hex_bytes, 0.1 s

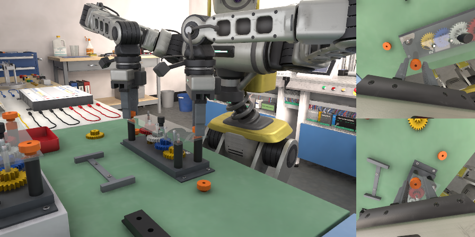R -132 187 767, 0 100 0, 30 0 96, 35. L 45 186 617, 0 100 0, -8 0 100, 35. Base. Camera 285, 0 26 97, 100 0 0

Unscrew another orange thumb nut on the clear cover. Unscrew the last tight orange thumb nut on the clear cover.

7FF7F87F9800800800ADF7FB7FC8077FB7FC815AE4800800800
